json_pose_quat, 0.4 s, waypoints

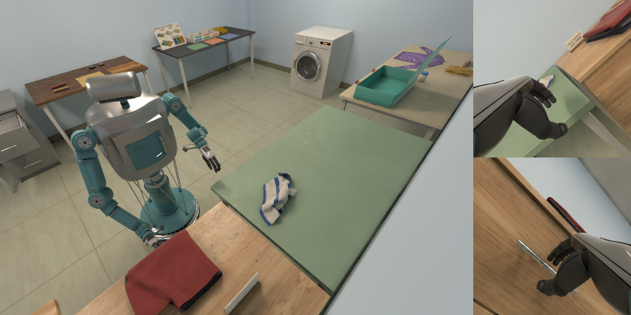R 577 -225 657, 88 -1 -47, 47 0 88, 44, tips 15 17 124, 21 76 126, 4 76 125. L 451 218 866, 34 0 -94, -94 1 -34, 46, tips 15 -16 124, 21 -77 125, 4 -77 125. Base. Camera 1235 -247 1745, -58 47 -67, 68 73 -7
{"right": {"position": [0.577, -0.225, 0.657], "rotation": [0.368, 0.609, 0.602, 0.361], "gripper": 0.044, "thumb": [0.015, 0.017, 0.124], "index": [0.021, 0.076, 0.126], "middle": [0.004, 0.076, 0.125]}, "left": {"position": [0.451, 0.218, 0.866], "rotation": [0.121, -0.695, 0.699, -0.122], "gripper": 0.046, "thumb": [0.015, -0.016, 0.124], "index": [0.021, -0.077, 0.125], "middle": [0.004, -0.077, 0.125]}, "base": [0.000, 0.000, 0.000]}

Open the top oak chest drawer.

{"right": {"position": [0.585, -0.226, 0.656], "rotation": [0.368, 0.609, 0.604, 0.358]}, "left": {"position": [0.452, 0.218, 0.866], "thumb": [0.015, -0.016, 0.125], "index": [0.021, -0.078, 0.125]}}
